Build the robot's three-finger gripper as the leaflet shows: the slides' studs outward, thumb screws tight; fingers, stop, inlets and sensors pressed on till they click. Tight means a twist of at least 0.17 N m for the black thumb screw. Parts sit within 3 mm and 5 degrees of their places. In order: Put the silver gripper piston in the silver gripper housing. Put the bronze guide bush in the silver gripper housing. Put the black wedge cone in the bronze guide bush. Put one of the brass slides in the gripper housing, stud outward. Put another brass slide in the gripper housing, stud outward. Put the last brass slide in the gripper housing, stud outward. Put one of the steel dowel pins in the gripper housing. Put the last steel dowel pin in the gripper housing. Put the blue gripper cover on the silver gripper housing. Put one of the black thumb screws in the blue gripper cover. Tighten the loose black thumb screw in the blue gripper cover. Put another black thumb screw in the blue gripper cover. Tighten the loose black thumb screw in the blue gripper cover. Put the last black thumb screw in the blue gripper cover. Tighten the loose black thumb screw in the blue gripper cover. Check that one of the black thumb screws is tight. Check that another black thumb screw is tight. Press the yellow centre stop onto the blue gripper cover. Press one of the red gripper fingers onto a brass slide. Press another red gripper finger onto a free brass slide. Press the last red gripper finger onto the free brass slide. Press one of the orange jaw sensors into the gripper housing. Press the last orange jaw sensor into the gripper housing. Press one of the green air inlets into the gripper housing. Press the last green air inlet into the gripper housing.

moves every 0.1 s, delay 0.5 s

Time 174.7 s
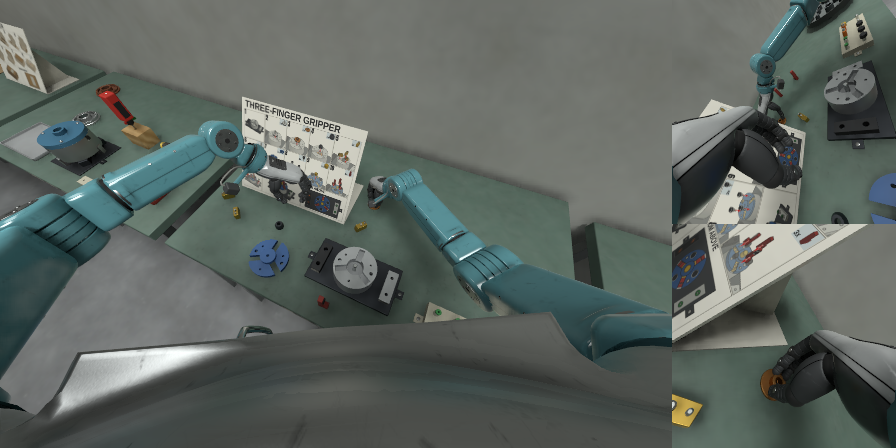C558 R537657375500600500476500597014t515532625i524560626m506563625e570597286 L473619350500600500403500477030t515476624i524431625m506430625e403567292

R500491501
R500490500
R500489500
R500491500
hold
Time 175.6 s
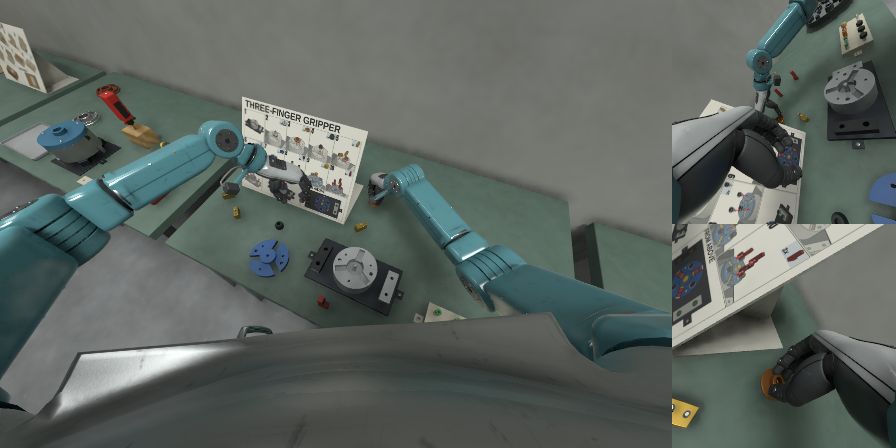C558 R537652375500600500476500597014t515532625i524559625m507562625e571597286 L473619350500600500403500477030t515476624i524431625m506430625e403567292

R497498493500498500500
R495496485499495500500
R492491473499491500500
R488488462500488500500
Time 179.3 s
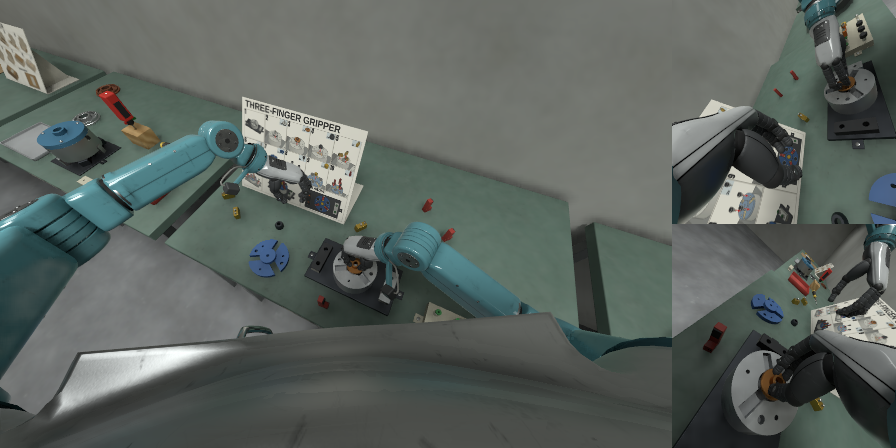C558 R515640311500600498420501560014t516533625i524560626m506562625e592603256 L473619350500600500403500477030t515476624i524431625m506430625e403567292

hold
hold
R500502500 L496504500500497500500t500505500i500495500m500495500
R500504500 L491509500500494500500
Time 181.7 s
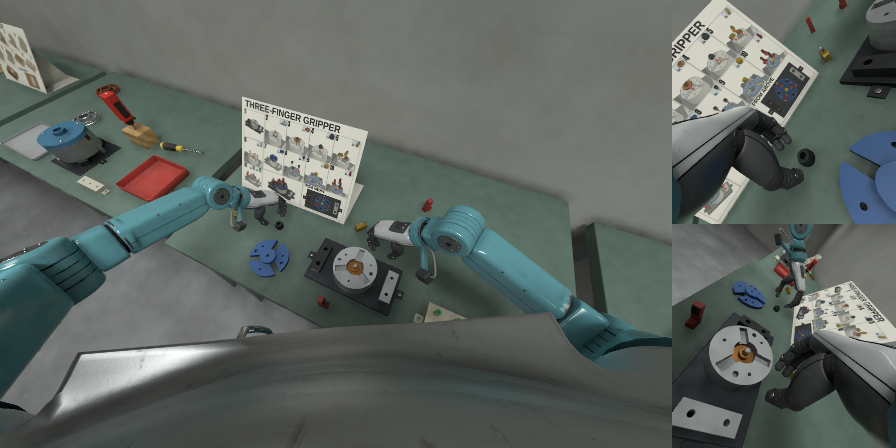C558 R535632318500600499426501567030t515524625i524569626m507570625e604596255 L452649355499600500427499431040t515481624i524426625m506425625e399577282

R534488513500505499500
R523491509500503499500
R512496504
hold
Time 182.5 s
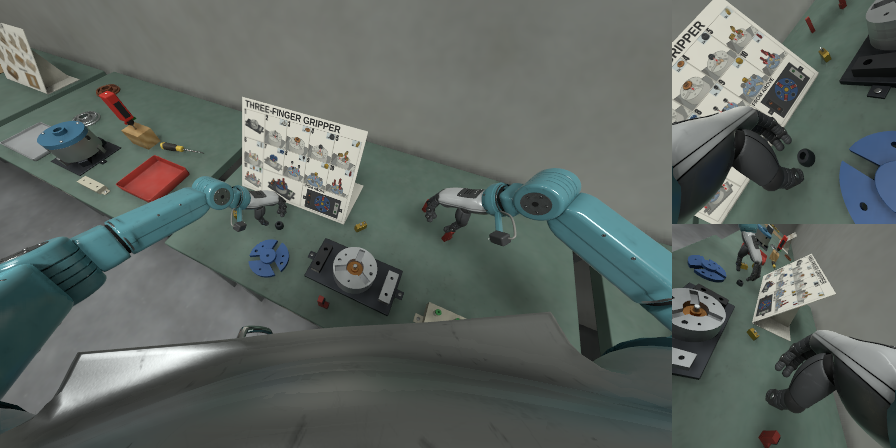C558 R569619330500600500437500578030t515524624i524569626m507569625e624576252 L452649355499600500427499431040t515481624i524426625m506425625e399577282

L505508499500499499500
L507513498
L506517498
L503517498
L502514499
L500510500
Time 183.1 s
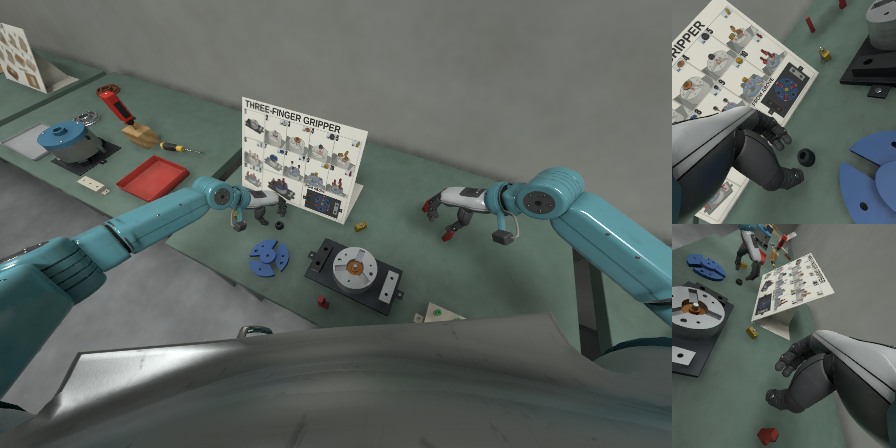C558 R569619330501600500437500578030t515524624i524569626m507569625e624575252 L452650355499600500427500431040t515481624i524426625m506425625e399578282

L500505500
hold
hold
Lt500494500i500504500m500505500
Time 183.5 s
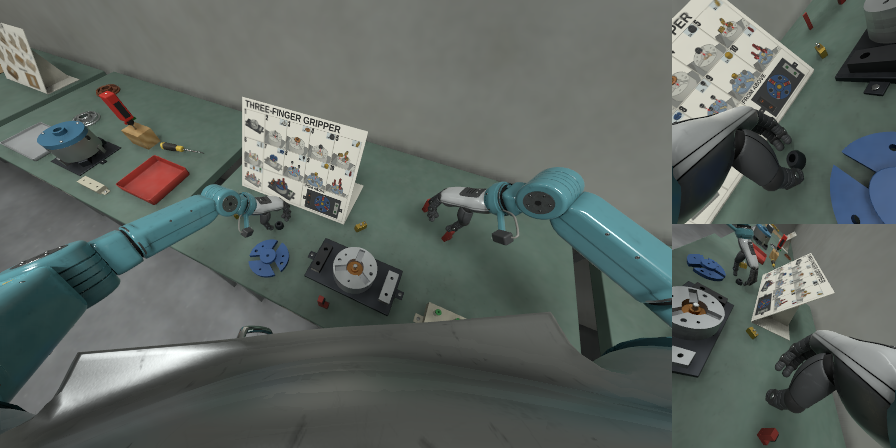C558 R569619330501600500437500578030t515524624i524569626m507569625e624575252 L454656354500600500428500431040t515481624i524426625m506425625e402581282

hold
Lt500494500i500505500
Lt500495500i500504500m500505500
Lt500496500i500504500m500505500
Lt500496500i500504500
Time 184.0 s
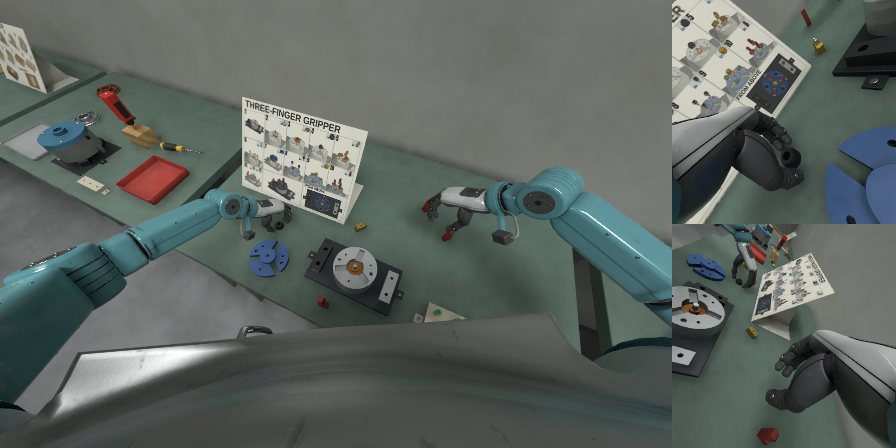C558 R569619330501600500437500578030t515524624i524569626m507569625e624575252 L455659354500600500428500431040t515481624i524426625m506425625e404582282

Lt500496500i500504500m500505500
Lt500501500i500504500m501500500
Lt500498499i500501499m500501499
Lt501493498i499502499m500502499
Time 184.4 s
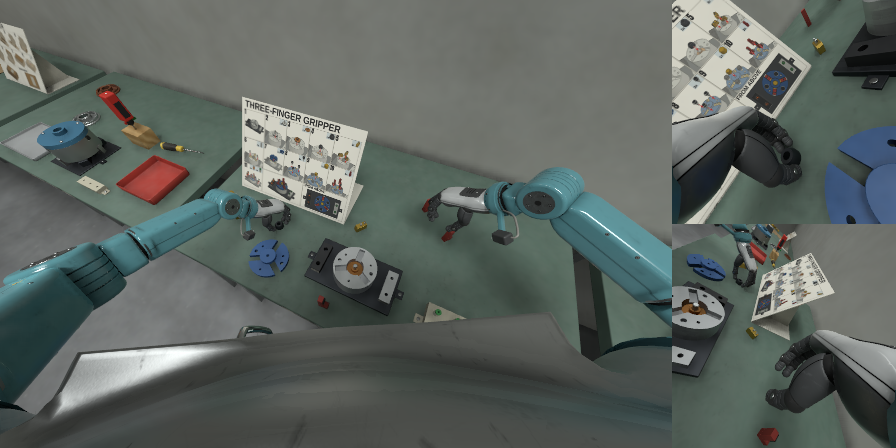C558 R569619330501600500437500578030t515524624i524569626m507569625e624575252 L455659354500600500428500431028t515474624i524431625m506431625e404582282

Lt501490498m500503499
hold
Li500503500
Lt500493498i500504499
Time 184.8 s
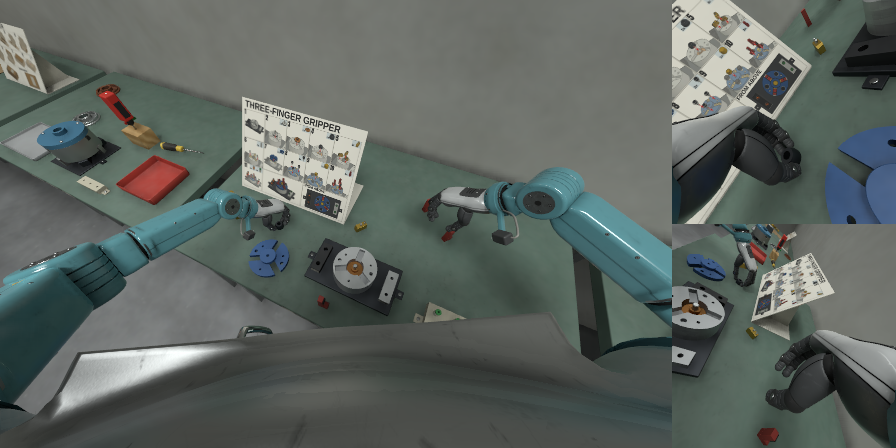C558 R569619330501600500437500578030t515524624i524569626m507569625e624575252 L454659354500600500428500431024t515473625i524435626m506434626e404582282

L500498500m500504498
L500495500
L500491501
L500490501
L500489500
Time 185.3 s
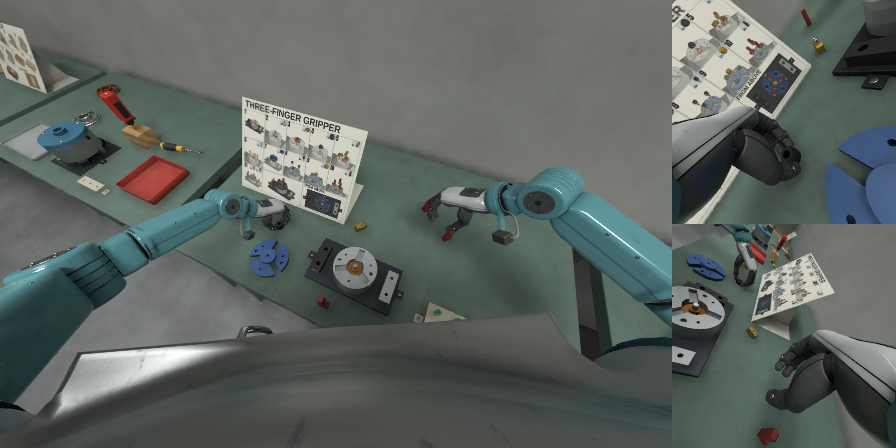C558 R569619330501600500437500578030t515524624i524569626m507569625e624575252 L454659354500600500428500431022t515471624i524433625m506434625e404582282

L500490499
L500494500
hold
hold
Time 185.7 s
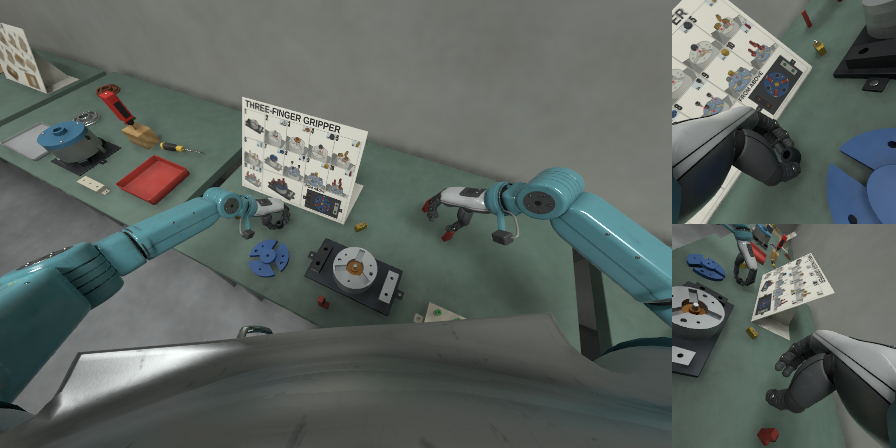C558 R569619330501600500437500578030t515524624i524569626m507569625e624575252 L454657354500600500428500431022t515471624i524434625m507435625e403581282

L500499500
hold
hold
L507498495500503500500
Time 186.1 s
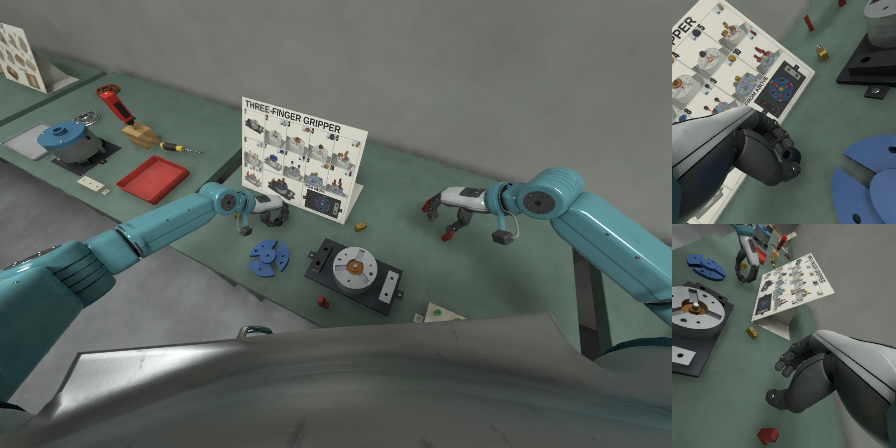C558 R569619330501600500437500578030t515524624i524569626m507569625e624575252 L454653354500600500428500431022t515471624i524434625m507435625e401580281

L516495490500505500500
L528491481500509500500
R500500500 L537488474500512500500
L543486470500514500500
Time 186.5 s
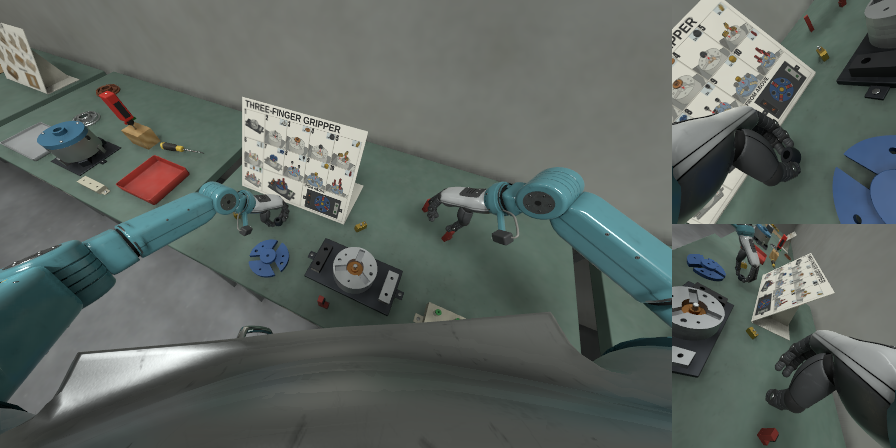C558 R569619330501600500437500578030t515524624i524569626m507569625e624575252 L454653354500600500428500431022t515471624i524434625m507435625e401580281

L545485469500515500500e506499506
L546485469499515500500
L545486469499515500500
L546486468500515499500
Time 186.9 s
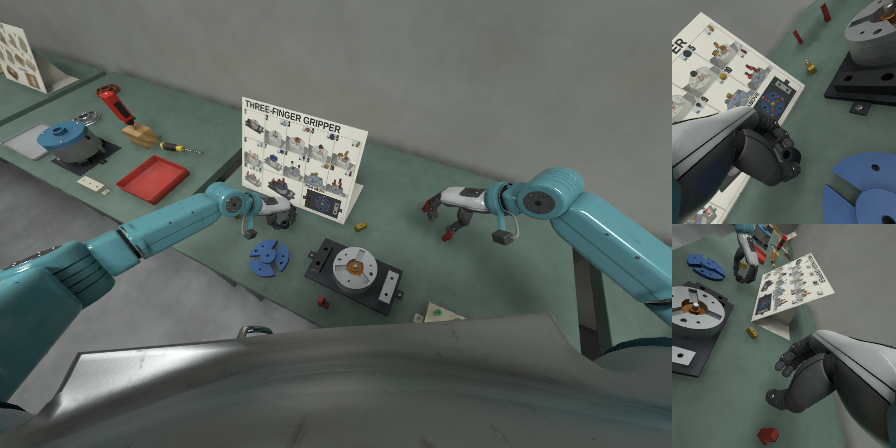C558 R569619330501600500437500578030t515524624i524569626m507569625e624575252 L463650348500600500422500438022t515471624i524434625m507435625e401580281

L545485469500515499500
L545485469499515500500
L545485470500515500500
L544487470500515500500t502493498m499503499
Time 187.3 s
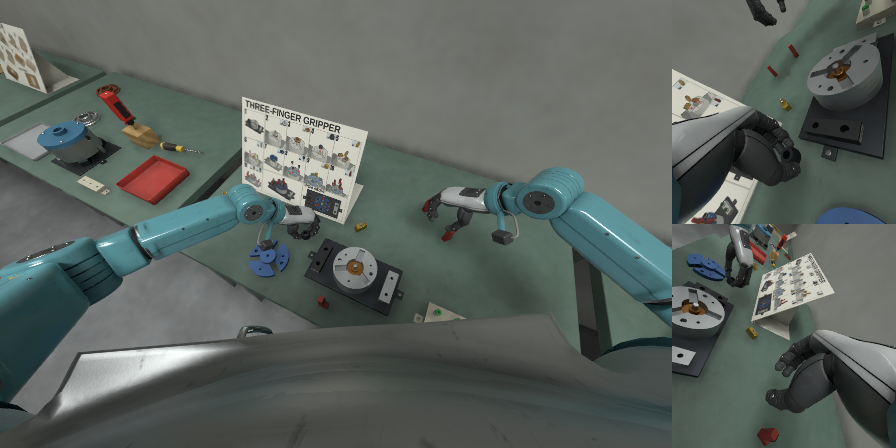C558 R569619330501600500437500578030t515524624i524569626m507569625e624575252 L482644335500600500410500456021t515471624i524434625m507435625e403580283

L540490472500514500500
L527500481500509500500
L512510491500504500500
L503511497
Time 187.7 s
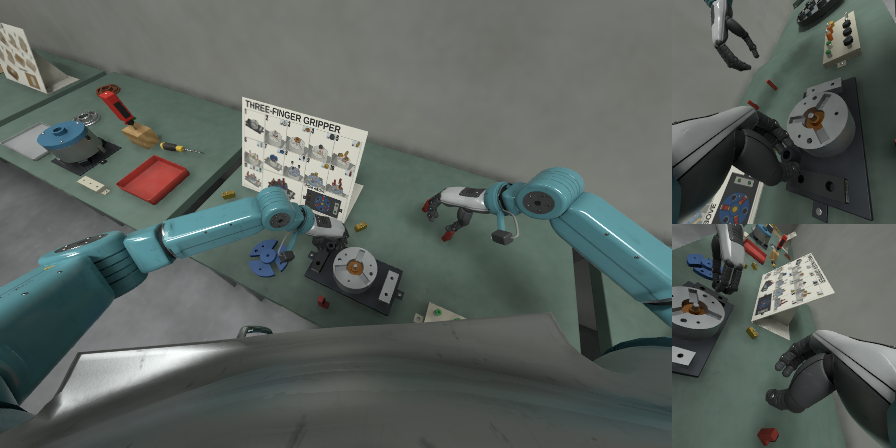C558 R569619330501600500437500578030t515524624i524569626m507569625e624575252 L500638322500600500403500477021t515471624i524434625m507435625e411581287

L500507499
hold
L500501500t500493499
hold
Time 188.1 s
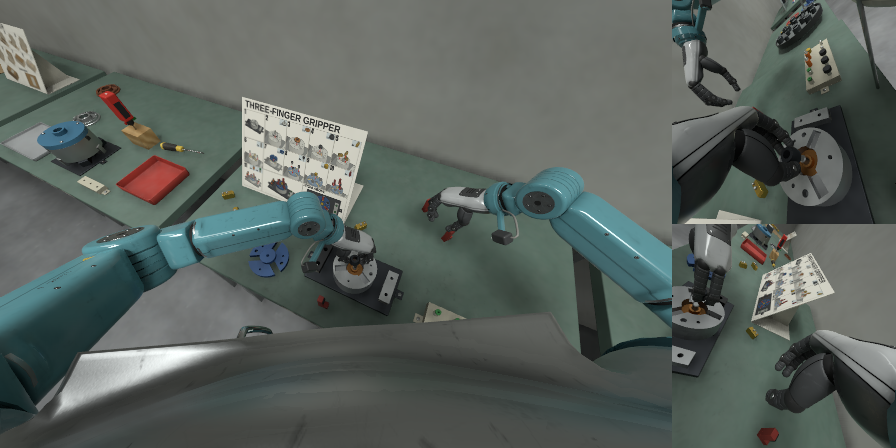C558 R569619330501600500437500578030t515524624i524569626m507569625e624575252 L514636312500600501400500493021t516471624i524434625m506435625e421583291

hold
L500502500
L500504500500501499500
L500505499
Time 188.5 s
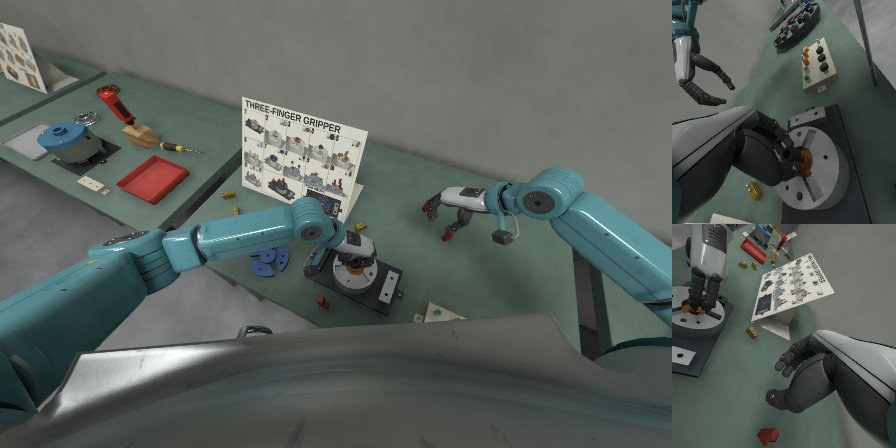C558 R569619330501600500437500578030t515524624i524569626m507569625e624575252 L515639311500600500400500493021t516471624i524434625m506435625e423584290

L499504500
L500503500
L500503500
L500503500
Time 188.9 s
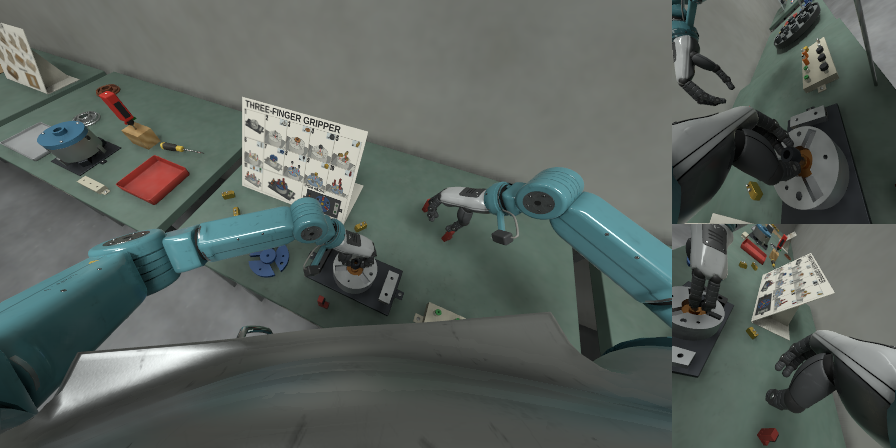C558 R569619330501600500437500578030t515524624i524569626m507569625e624575252 L515639311500600500400500493021t516471624i524434625m506435625e423584290

L500503500
L500503500
L500502500t499493498m501502500
L500501500
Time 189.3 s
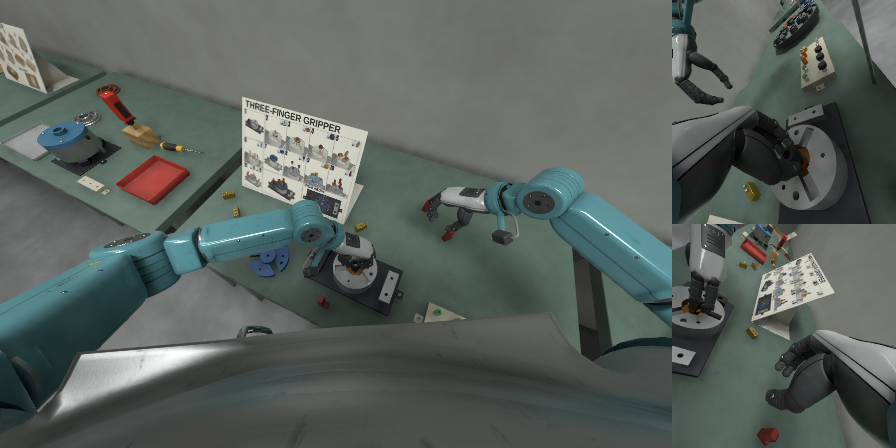C558 R569619330501600500437500578030t515524624i524569626m507569625e624575252 L515641311501600500400501494021t516471624i524434625m506435625e423585289

hold
hold
hold
hold
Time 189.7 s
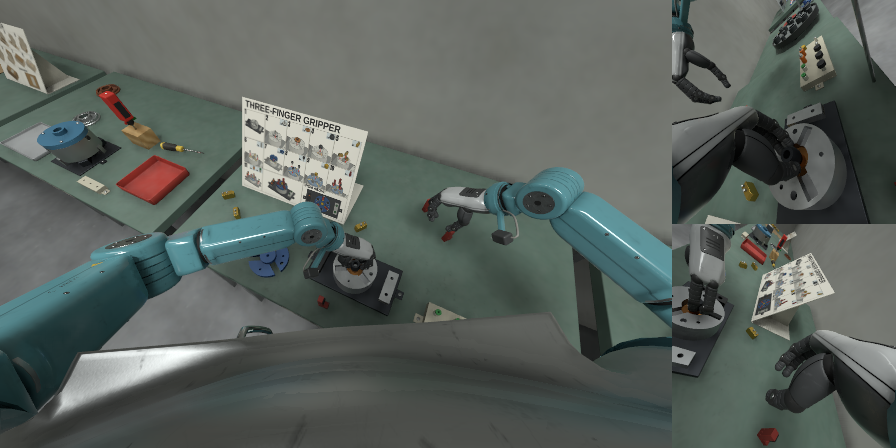C558 R569619330501600500437500578030t515524624i524569626m507569625e624575252 L514642311501600500400501494021t516471624i524434625m506435625e423585289

L500502500
L500503500
L500503500
R499500500 L500503500t501495499i499503499
R494503502500501500500 Lt500498500i500501500m500501500
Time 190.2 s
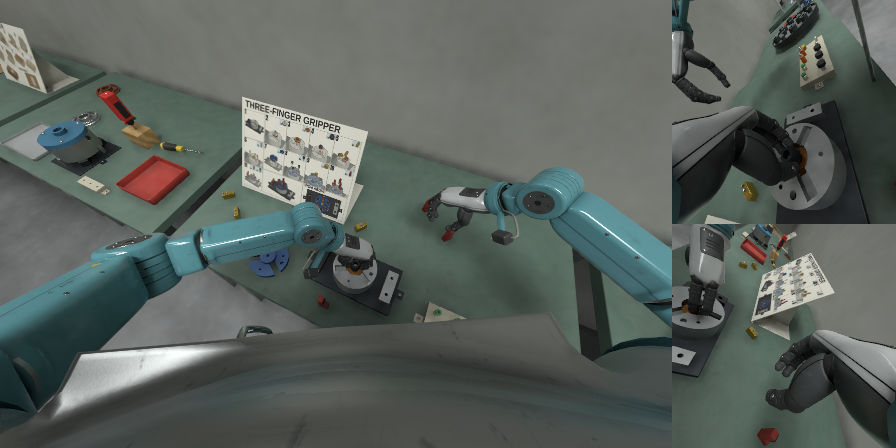C558 R569619330501600500437500578030t515524624i524569626m507569625e624575252 L514643311501600500400501494021t515470624i524434625m507434625e423585289

R487506505500502500500 Lt500501500i500499500m500499500
R478511510500504500500 Lt500501500i500498500m500498500
R468514513500505500500 L500499500t500501500i500497500m500497500
R461517515500506500500 L500492500t500502499i500497500m500496500
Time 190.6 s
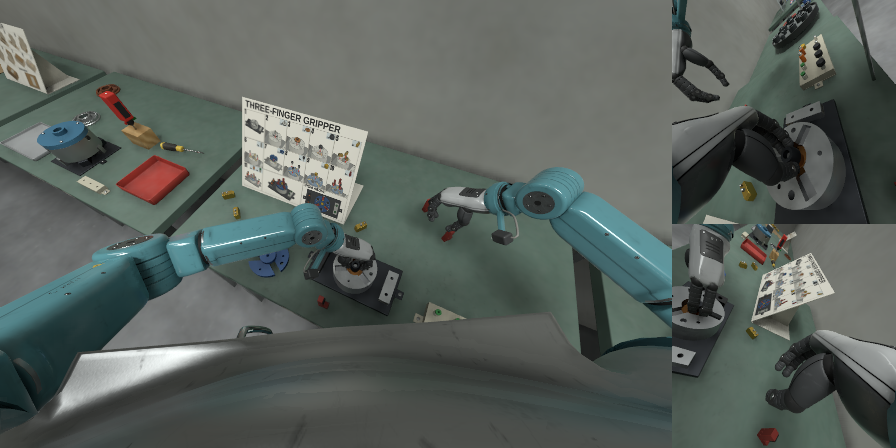C558 R569619330501600500437500578030t515524624i524569626m507569625e624575252 L514644311501600500400501494021t515470624i524434625m507434625e423586288

R457518516501507500500 L497484502t500503499i500495500m500495500
R456519516501507500500 L486479512500498500500t500504500i500498500m500497500
R456518515500506501500 L473479523500497500500t500502500i500501500m500500501e479482507
R456518515500506501500 L465481531499496500500m500502500
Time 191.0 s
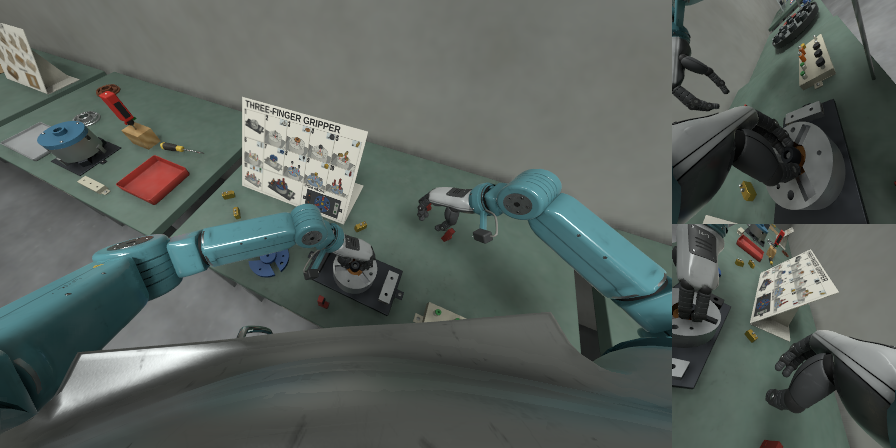C558 R562623333500600500440501580030t515524624i524569626m507569625e620581255 L514644311501600500400501494024t515472624i524433625m507434625e423586288

R457520516501507500500 L462482534499495500500t501500500
R463522516501506500500 L461482535500495500500
R472523516501504500500 L461482534500495500500
R485521513500502500500 L462482534500496501500
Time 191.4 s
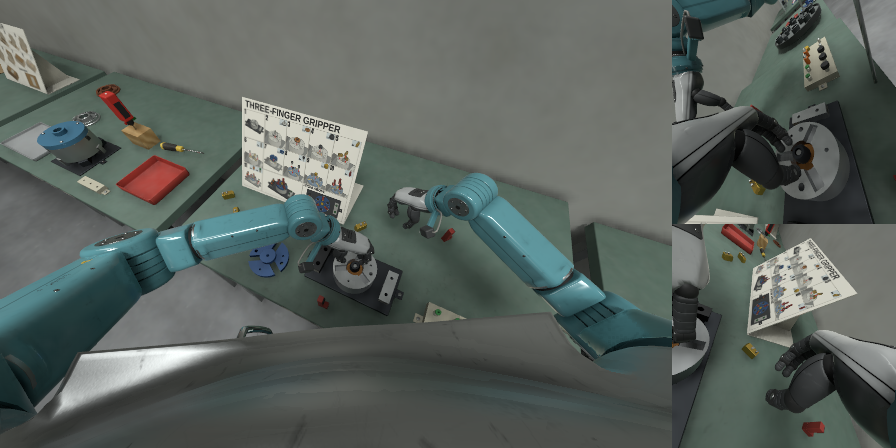C558 R545631340500600500448500586030t515524624i524569626m507569625e604593264 L511637315501600501400501492031t514475624i524429625m507429625e420584290

R495516510 L463483534500496501500
R500510506 L463483534500495500500
R500505503 L465485531499495500500
R500503501 L473489524
